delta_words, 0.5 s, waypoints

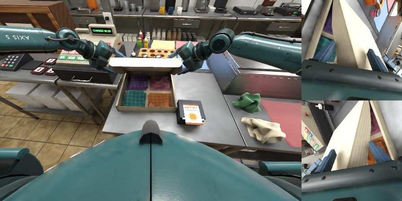R 118 291 446, -56 72 42, 71 67 -21, 86. L -158 290 450, 59 71 38, 72 -68 15, 86. Base. Head 0 52. Camera 495, 0 79 62, 100 0 0

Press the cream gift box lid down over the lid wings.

R left 9 up 1 tipaway 0 close 1 L right 9 tipaway 0 close 1 B500500500 E499500
